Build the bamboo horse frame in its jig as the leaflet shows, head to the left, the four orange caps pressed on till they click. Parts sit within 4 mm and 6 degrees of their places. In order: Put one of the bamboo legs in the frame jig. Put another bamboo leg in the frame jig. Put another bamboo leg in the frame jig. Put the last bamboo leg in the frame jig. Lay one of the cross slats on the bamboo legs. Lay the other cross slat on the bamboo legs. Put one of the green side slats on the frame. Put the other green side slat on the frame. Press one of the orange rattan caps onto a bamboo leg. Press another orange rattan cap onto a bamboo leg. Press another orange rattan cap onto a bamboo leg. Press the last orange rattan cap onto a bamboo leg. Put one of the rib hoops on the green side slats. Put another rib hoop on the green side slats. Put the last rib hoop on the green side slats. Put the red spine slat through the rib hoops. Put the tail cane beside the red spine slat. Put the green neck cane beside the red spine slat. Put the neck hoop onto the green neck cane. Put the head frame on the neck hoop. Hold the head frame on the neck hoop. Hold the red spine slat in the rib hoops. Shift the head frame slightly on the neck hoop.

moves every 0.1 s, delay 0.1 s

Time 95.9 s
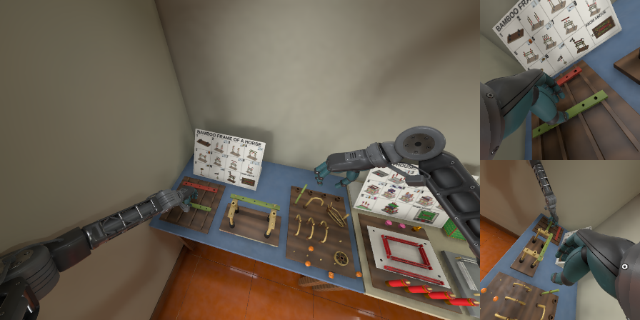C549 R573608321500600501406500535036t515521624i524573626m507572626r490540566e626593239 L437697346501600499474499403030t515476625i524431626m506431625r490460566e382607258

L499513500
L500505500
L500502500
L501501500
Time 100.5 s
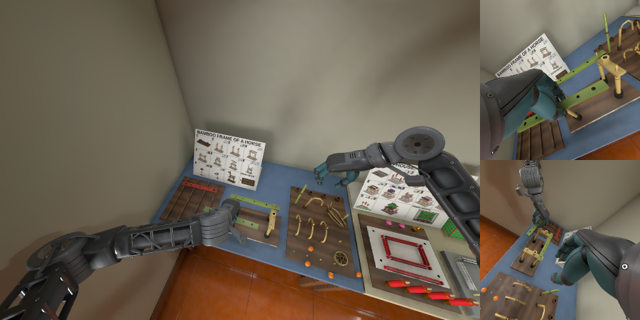C551 R573609319500600501406500534036t515521624i524573626m507572626r490540566e627594238 L496659308500600500474500403016t515470625i524439626m506438625r490458558e400613266

L543503505
L527518503
L511524501
L503519500
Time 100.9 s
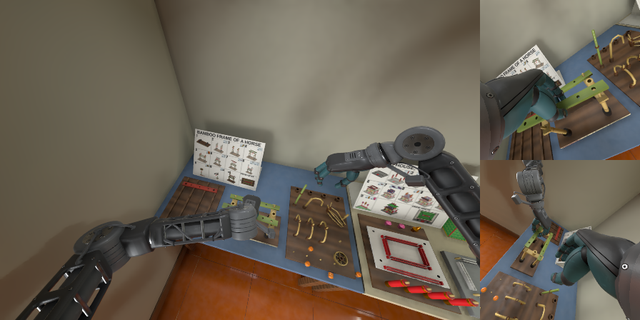C551 R573609319500600501406500534036t515521624i524573626m507572626r490540566e627594238 L513659311500600500474500403016t515470625i524439626m506438625r490458558e416616272

L501510500
L500505501
hold
L499501500
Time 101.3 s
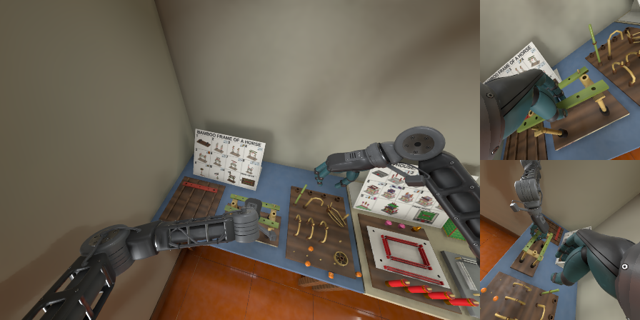C551 R573609319500600501406500534036t515521624i524573626m507572626r490540566e627594238 L515664311500600500474500403016t515470625i524439626m506438625r490458558e418618270

hold
hold
hold
L500500500500499499500
L500502500501495496500
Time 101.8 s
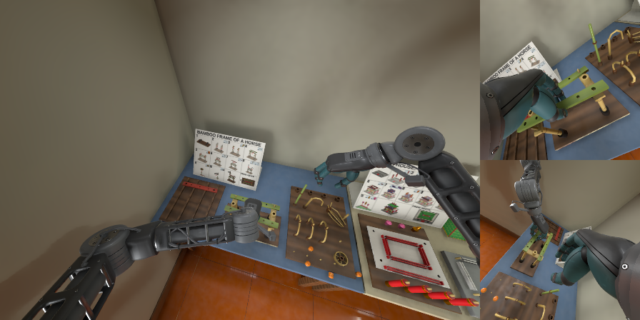C551 R573609319500600501406500534036t515521624i524573626m507572626r490540566e627594238 L514664311500600500474500403016t515470625i524439626m506438625r490458558e417618270

L500503500501494495500
L500504500
L500504500
L500504500
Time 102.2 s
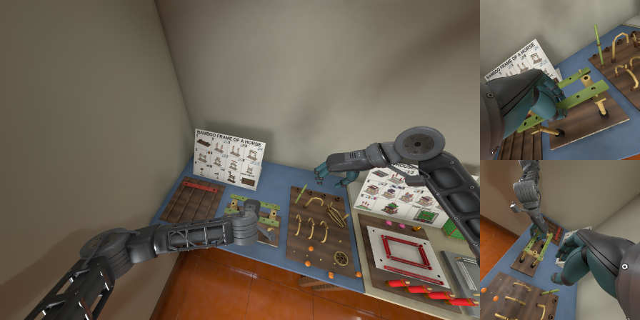C551 R573609319500600501406500534036t515521624i524573626m507572626r490540566e627594238 L515666311505600501480502402016t515470625i524439626m506438625r490458558e417620269

L500504500
L500504500
L500505500
L500505500e500499501
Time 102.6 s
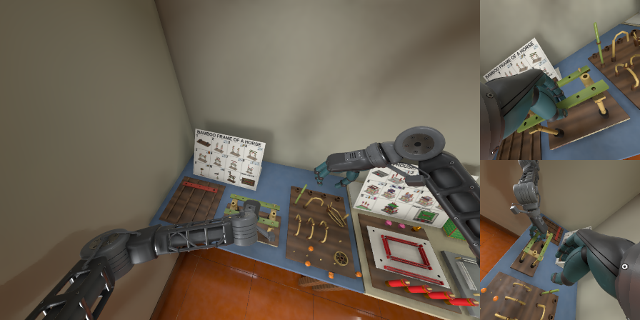C551 R573609319500600501406500534036t515521624i524573626m507572626r490540566e627594238 L515667311505600501480502402016t515470625i524439626m506438625r490458558e417620268

L500506500
L500505500
L500506500
L501506500
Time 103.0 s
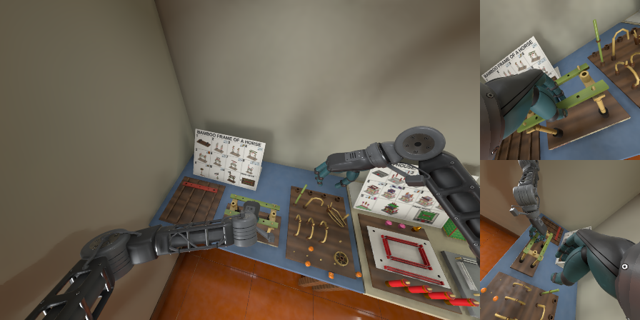C551 R573609319500600501406500534036t515521624i524573626m507572626r490540566e627594238 L515670311505600501480502402016t515470625i524439626m506438625r490458558e417620268

L500505500
L500503500
hold
hold
hold
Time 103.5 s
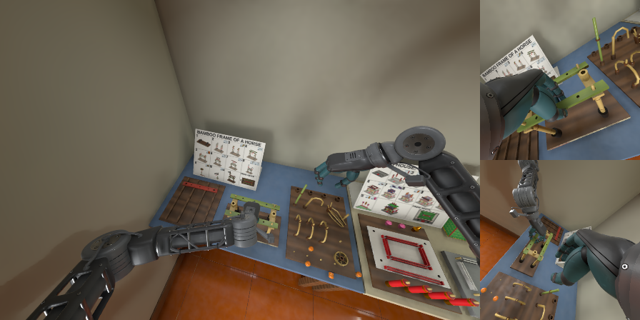C551 R573609319500600501406500534036t515521624i524573626m507572626r490540566e627594238 L515671311505600501480502402017t514470625i524439626m506438625r490458558e417621268

Lt501496499i500503499m500501499
Lt500501500i500501500m500501500
Lt500502500i500498500m500498500
Lt500504500i500495500m500495500
Lt500507500i500489499m500491500r500501502
Lt501505500i500491499m500494500r500501505
Lt501502499i500495499m500498500r500501506
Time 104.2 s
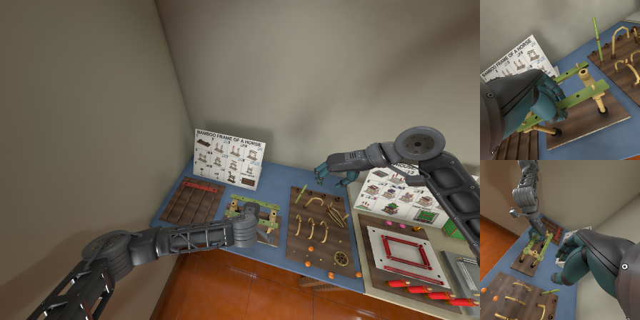C551 R573609319500600501406500534036t515521624i524573626m507572626r490540566e627594238 L515671311505600501480502402029t514475625i524432626m506431625r490459559e417621268

Lt501499500i499500500r500501505
L500496500t500499500r500501504
L500489500i500501500
L500479500
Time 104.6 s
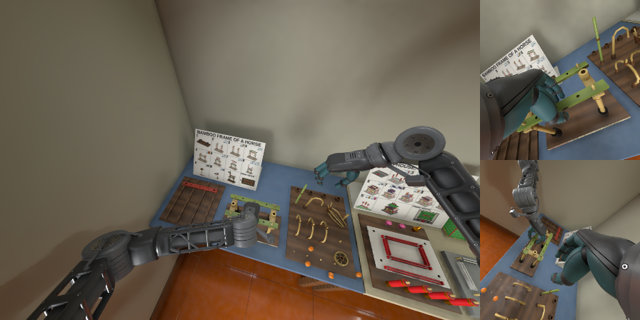C551 R573609319500600501406500534036t515521624i524573626m507572626r490540566e627594238 L515670311505600501480502402031t515476625i523430626m506431625r490460565e417621268

L500470500
L500469500e499488508
L500476500500501500500
L500486500
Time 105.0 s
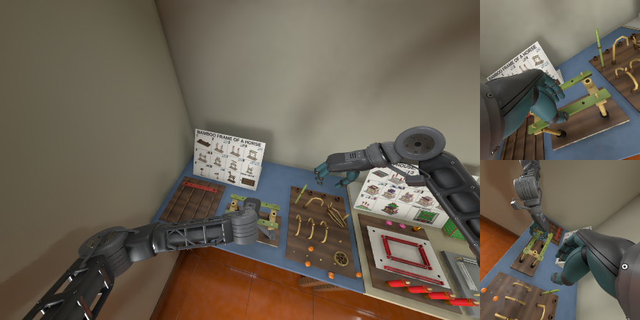C551 R573609319500600501406500534036t515521624i524573626m507572626r490540566e627594238 L515661311505600501480502402030t515476625i524430625m506431625r490460566e416618270

L500494500
hold
hold
hold
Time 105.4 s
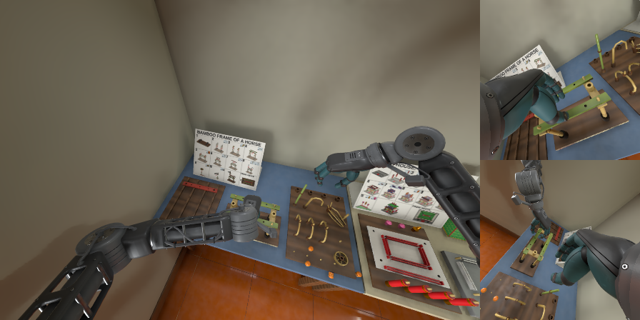C551 R573609319500600501406500534036t515521624i524573626m507572626r490540566e627594238 L514657311505600501479502402030t515476625i524430625m506431625r490460566e416616271

B500500499
B500500489
B500500472
B500501454
L502500499 B500501445
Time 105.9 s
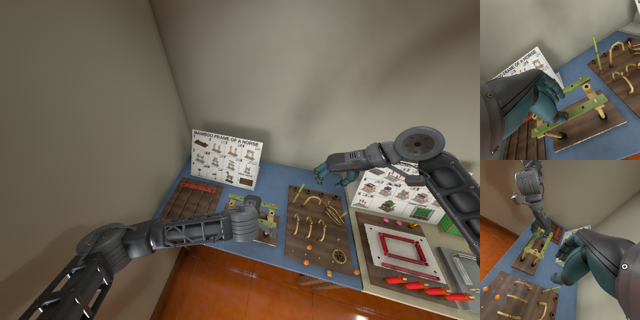C550 R575608318500600501407500536036t515522624i524573626m507572626r490540566e628593235 L517656311505600501476502403030t515476625i524430625m506431625r490460566e418615273

B500500448
B500499462
B500500481
hold
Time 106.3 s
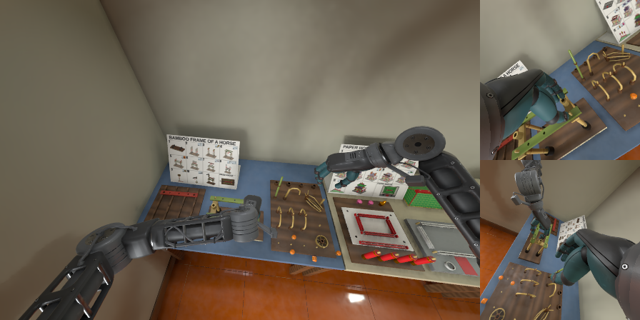C550 R575608318500600501407500536036t515521624i524573626m507572626r490540566e626592235 L516656311505600501476502403030t515476625i524430625m506431625r490460566e417615275

hold
hold
hold
hold
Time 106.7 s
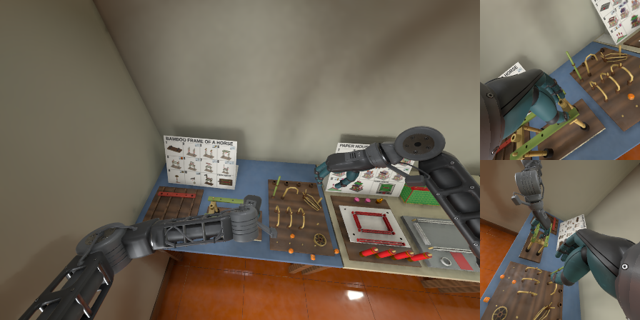C550 R572608320500600501406500535036t515521624i524573626m507572626r490540566e625592237 L514656312505600501478502402030t515476625i524430625m506431625r490460566e415615273

hold
R498507494t500503500i500497500m500499500 L493499503500504500500t500503500i500497500m500497500
R495516488r500500499 L484497506500508500500
R490529479r500501500 L469495511500514501500m500497500
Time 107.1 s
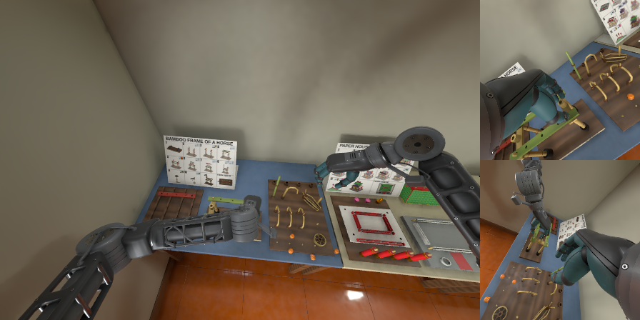C550 R572608319500600501406500535035t515522624i524572626m507572626r490540566e626592237 L513655312505600501476502403031t515476625i524430625m506431625r490460566e414614273

R487538472499500501500i500499499m500498500r500500501 L459494515500519501500
R486544467r500500501 L450492519500523501500
R485546465t500499500 L446492520500525501500e447470484
R485548467 L444491521500526501500
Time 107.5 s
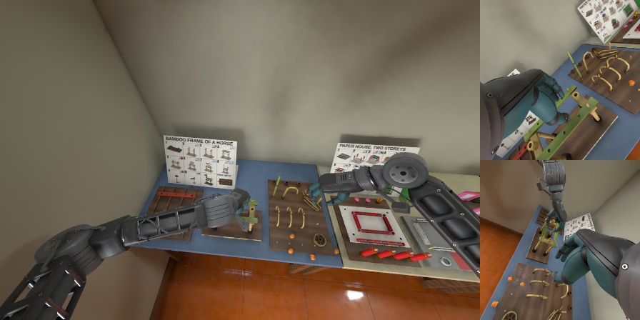C550 R567622309500600500406500535030t515524624i524569625m506570626r490540566e630596227 L498653317504600500453502412036t515479625i524428625m506428625r490460566e397608269

R486550470499500501500 L443491522501527501500
R489551475 L443491521501527501500
R491551479e502505485 L444491521500527501500
R494549485 L444491522500527501500
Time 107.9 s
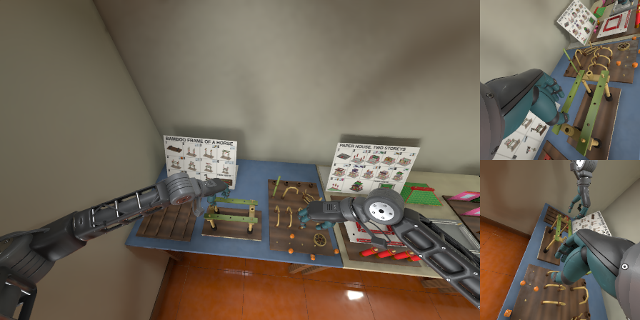C550 R562642297499600499406500535031t515523624i524569625m506570626r490540566e633598216 L475650326502600500424502435036t515479625i524428625m506428625r490460566e380596261

R495548490 L445491522500527501500
R496548494 L444492520500527501500
R497548496 L446491519500527501500
R499548498 L451492517500524501500
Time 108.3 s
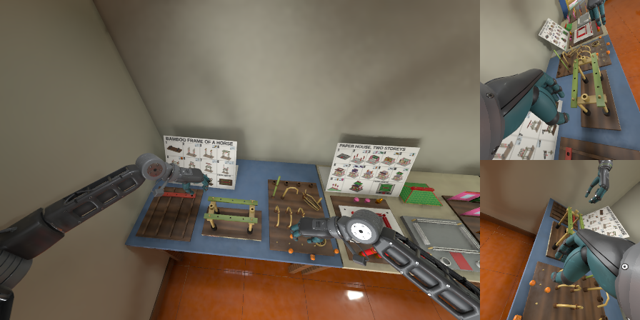C550 R559663292499600499406500535031t515523624i524569625m506570626r490540566e631603213 L453646334501600500406501466036t515479625i524428625m506428625r490460566e375592258

R500548499500500500500 L460493515500521501500
R500548499 L471496511500515501500
R499548499 L481498507500510501500
R499545500 L489499504500505501500
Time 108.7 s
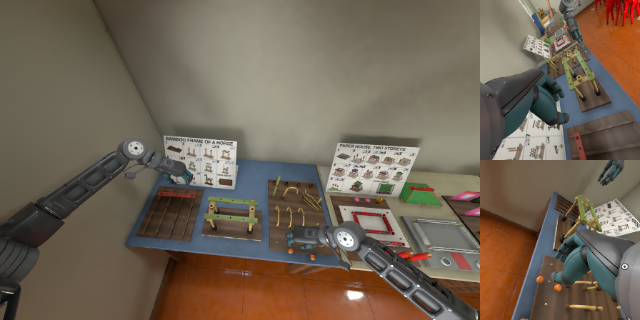C550 R559685291499600499406500535031t515523624i524569625m506570626r490540566e626613214 L435643341501600500400501496036t515479625i524428625m506428625r490460566e378592261

R499541500 L495499502500503501500
R500530500 L498499501
R500519500
R500510500
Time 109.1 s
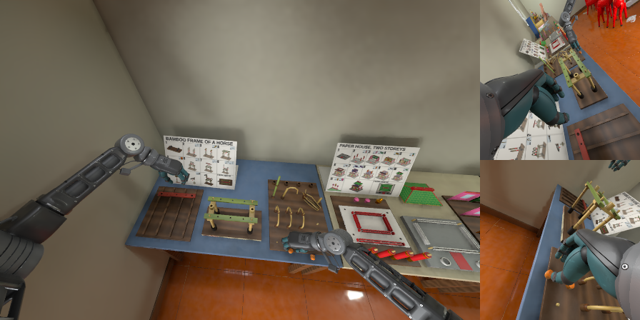C550 R559700291499600499406500535031t515523624i524569625m506570626r490540566e622619214 L433643342500600500400500500036t515479625i524428625m506428625r490460566e379592262

R500505500
hold
hold
hold
R503507500500501500500e500500501
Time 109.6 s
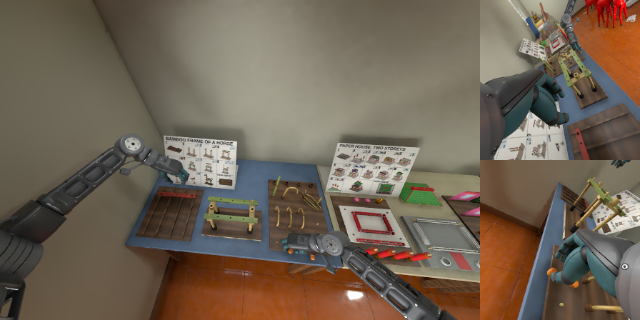C550 R559702291500600499406500535031t515523624i524569625m506570626r490540566e622619214 L433643342500600500400500500036t515479625i524428625m506428625r490460566e379592262

R505515500500502500500e499502501
R505519500
R502516500 L500500500
R500510500
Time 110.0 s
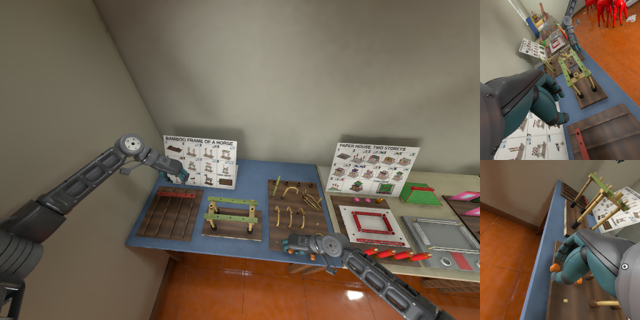C550 R561706291500600499407500537031t515523624i524569625m506570626r490540566e621620215 L433643342500600500400500500036t515479625i524428625m506428625r490460566e379592262

hold
hold
Rt500505500i500496500m500494500
hold
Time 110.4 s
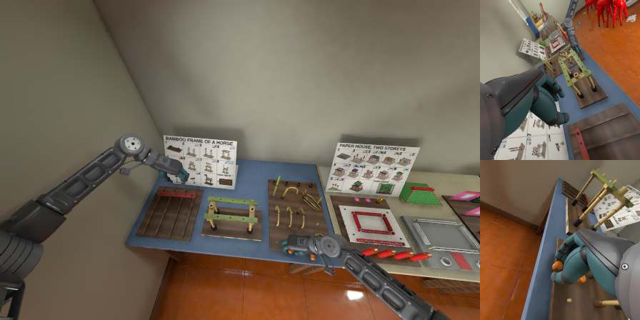C550 R560708289500600499407500537031t515523624i524569625m506570626r490540566e619620213 L432642340500600500400500501036t515479625i524428625m506428625r490460566e377591261

Rt500505500m500494500
Rt500504500i500496500m500494500
Rt500504500i500496500m500494500
Rt500504500i500496500m500494499
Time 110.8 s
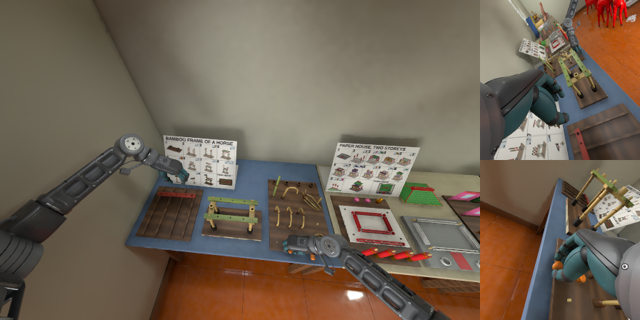C550 R560708289500600499407500537018t515529624i524564625m506562626r490540566e619620213 L432642340500600500400500501036t515479625i524428625m506428625r490460566e377591261

Rt500504500i500496500m500494499
Rt500499500i500496501m500499500
Rt500501500i499500500
Rt500506498i499499499m500498499r500500499
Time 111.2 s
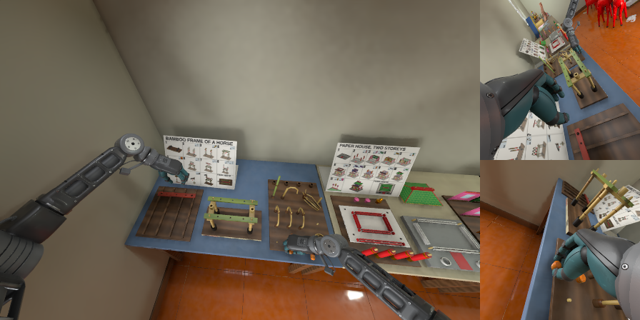C550 R560708289500600499407500537014t515530625i524560626m507558626r490540566e619620213 L432642340500600500400500501036t515479625i524428625m506428625r490460566e377591261

Rt501509498r500500497
Rt500506499
Ri500497499r500500497
Rt500503499r500500497
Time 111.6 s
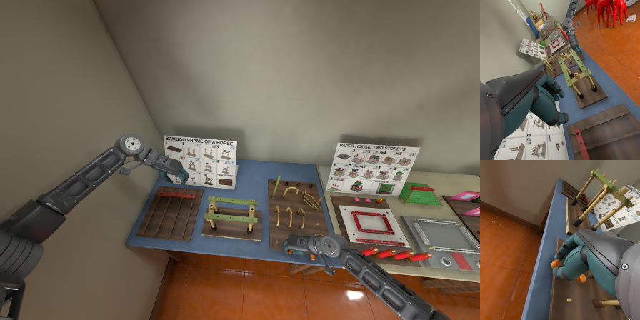C550 R560708289500600499407500537010t515534624i524562625m507557625r490540563e619620213 L432642340500600500400500501036t515479625i524428625m506428625r490460566e377591261

R500495500i499496499m500498499r500501498
R500486500
R501472500
R502458501
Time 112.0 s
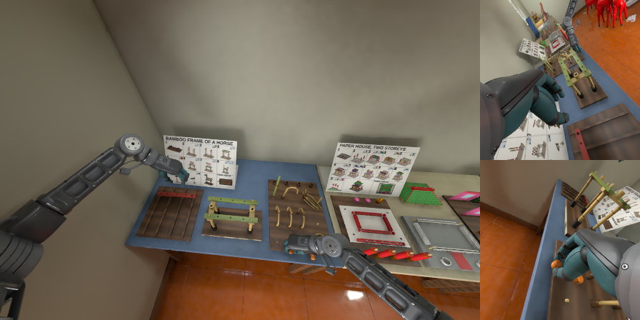C550 R560704289500600499407500537010t515533624i523561625m507556625r490541561e619619213 L432642340500600500400500501036t515479625i524428625m506428625r490460566e377591261

R501448501t501505499r500500499
R498443501500500500500
R491443502t501506499m499498500r500501498
R482444505500501500500i500496499m499498499
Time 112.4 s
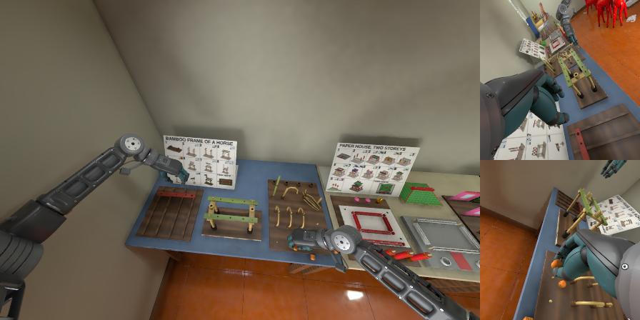C550 R559683290500600500407500537009t515534624i523561625m507556625r490541560e626611211 L432642340500600500400500501036t515479625i524428625m506428625r490460566e377591261

R470452508500502500500
R458462510500503500500t500504499m500499500r500500499
R448473512500504500500t500503499m500501501
R444482513500504500500r500500501
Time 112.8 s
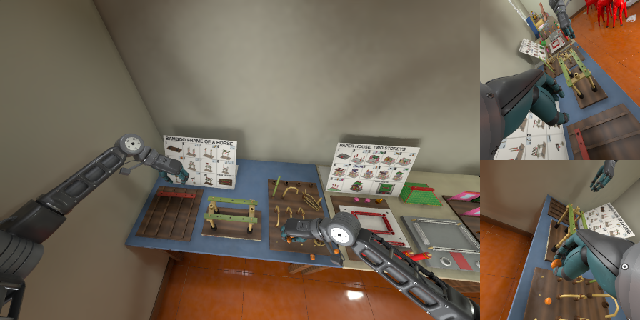C550 R543664293500600499409500540008t515534624i524561625m506554625r490542559e623611219 L432642340500600500400500501036t515479625i524428625m506428625r490460566e377591261

R443487515500504500500t501503499e470519536
R443489516500504500500i499497499m500500499
R443490519500504500500
R444490521500504501500
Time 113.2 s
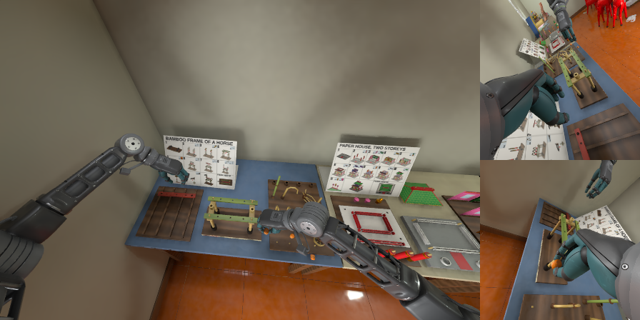C550 R521660302500600499411500545009t514534624i524561625m506555624r490542560e611619236 L433643342500600500400500500036t515479625i524428625m506428625r490460566e379591262

R445490524501504501500
R447490528501504500500
R449491530501504500500
R451490533500504500500
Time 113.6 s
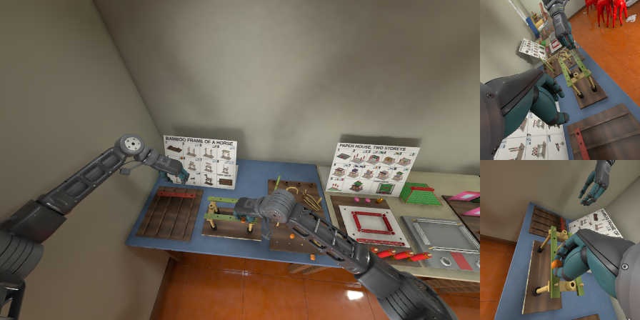C550 R502657311499600499413500549009t515534624i524561625m506555624r490542560e597622247 L433643342500600500400500500036t515479625i524428625m506428625r490460566e379591262

R453490535500504500500t501504499i500496499m500499500
R453490537501504500500t501505499
R454492537501504501500r500500499
R455495537501504501500t502505499i499496499
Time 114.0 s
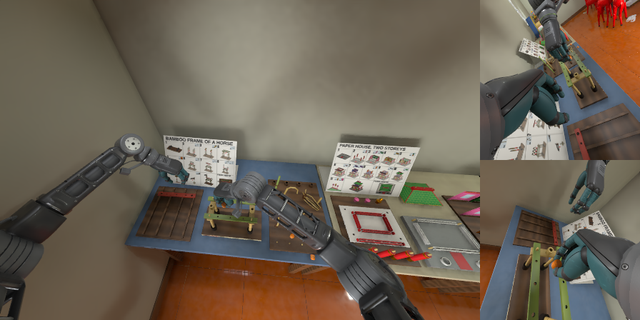C550 R483653326499600498416500554008t515534624i524561625m506554624r490542560e576619259 L433643342500600500400500500036t515479625i524428625m506428625r490460566e379592262

R463504532501504500500i499495499m500499500
R474515522r500500499
R488521511
R496518504
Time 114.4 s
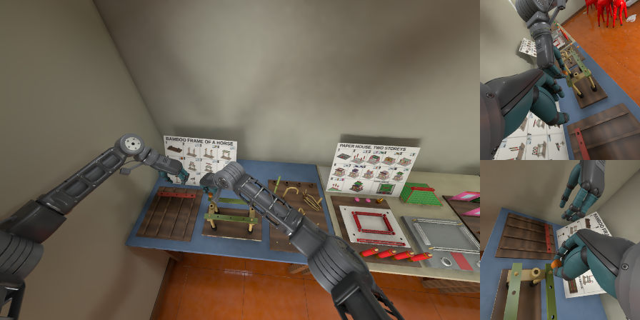C550 R469657337499600499418500558008t515534624i524561626m506554624r490542558e556614265 L433643342500600500400500500036t515479625i524428625m506428625r490460566e379592262

R500510501t501504499
R500504500t501503499i499496499r500500501
R501502500
hold
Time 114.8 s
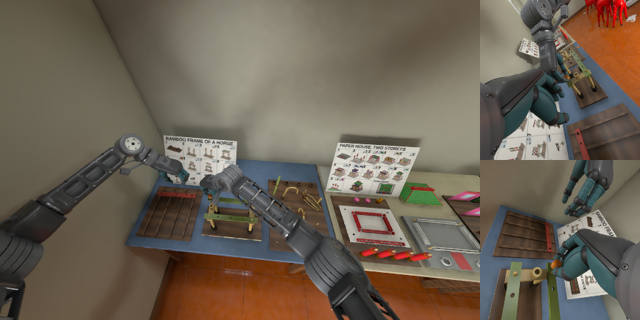C550 R469660337499600499418499558008t515534624i524561626m506554624r490542559e555615264 L433643342500600500400500500036t515479625i524428625m506428625r490460566e379592262

Rr500499501
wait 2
R500501501
R502503501
R503504502499500501500
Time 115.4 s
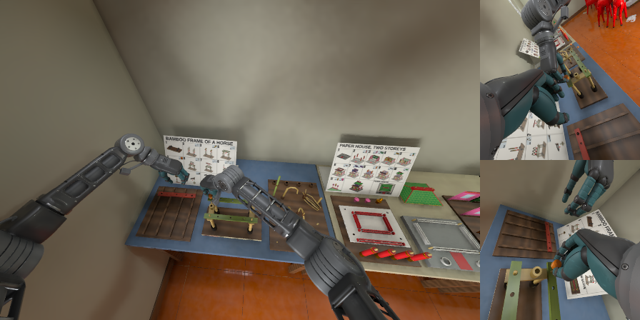C550 R469660338499600499418499558008t515533624i524561626m506554624r490541560e555615264 L433643342500600500400500500036t515479625i524428625m506428625r490460566e379592262

R505504502
R504504502
R503504501
R502505500
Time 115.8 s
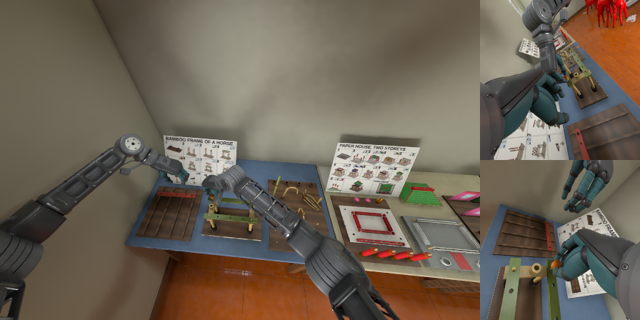C550 R470662338498600499418499558008t515533624i524561626m506554624r490541560e556616264 L433643342500600500400500500036t515479625i524428625m506428625r490460566e379592262

R501504500
R500504500
R500504500
R500504500
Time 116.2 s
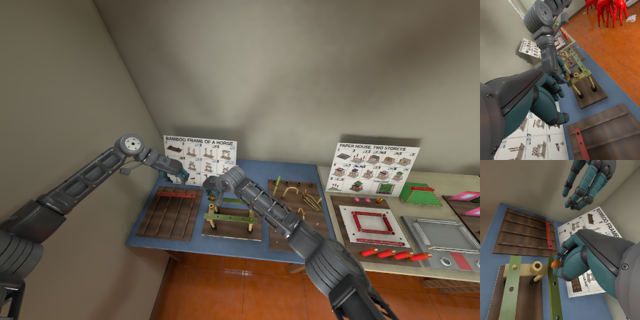C550 R471664338498600498418499558008t515533624i524561626m506554624r490541560e556616264 L433643342500600500400500500036t515479625i524428625m506428625r490460566e379592262

R500505500
R500505500
R500506500
R500505500
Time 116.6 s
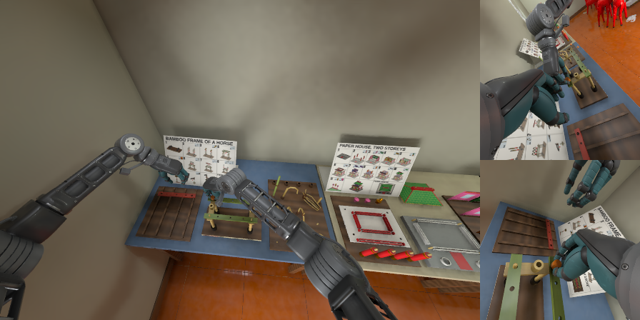C550 R471666338498600498418499558008t515533624i524561626m506554624r490541560e555617263 L433643342500600500400500500036t515479625i524428625m506428625r490460566e379592262

hold
R500502500
hold
hold
R500500500
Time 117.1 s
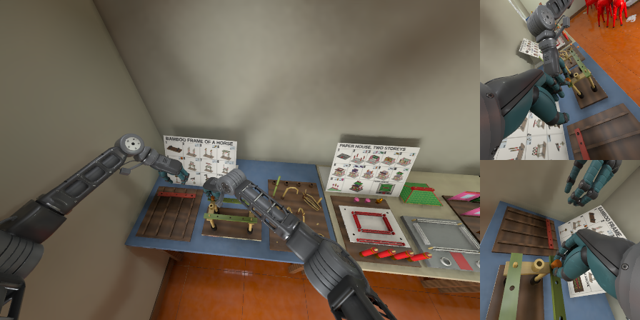C550 R471666338498600498418499558008t515533624i524561626m506554624r490541560e555617263 L433643342500600500400500500036t515479625i524428625m506428625r490460566e379592262

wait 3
Rt501503500i499498499
R500501500t500501500i500499500
Rt500498500i500502500m500502500
Rt500496500i500504500m500504500
Rt500491500i500508500m500512501r500500501
Rt500490500i500509500m500512501r500499503
Rt500490500i500506500m500510501r500499504
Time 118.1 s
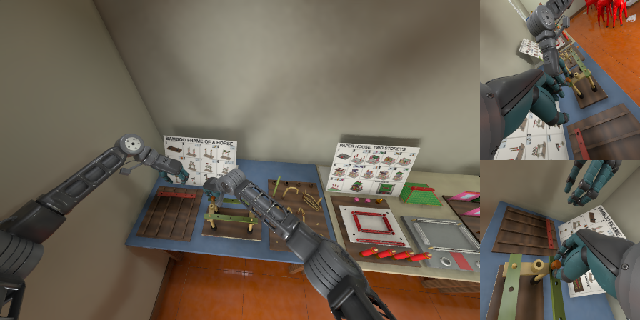C550 R471666338498600498418499558023t515527624i524568625m506563625r490541561e555617263 L433643342500600500400500500036t515479625i524428625m506428625r490460566e379592262

Rt500492500r500499504
Rr500500503
Rr500500502
R500497499t500502500
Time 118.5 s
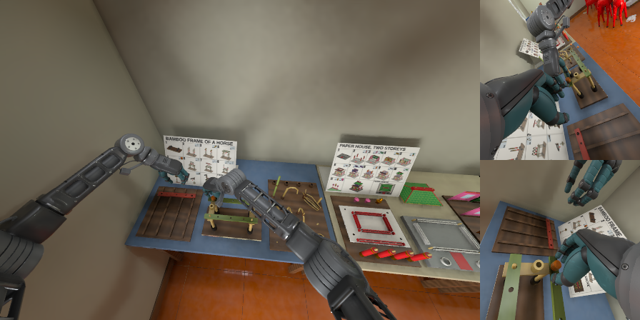C550 R471666338498600499418499558034t515520624i524570625m506568625r490540565e555617263 L433643342500600500400500500036t515479625i524428625m506428625r490460566e379592262

R500489499t500504500i500499500
R503477499r500500499
R511464498500499500500
R524462494500495500500r500500501
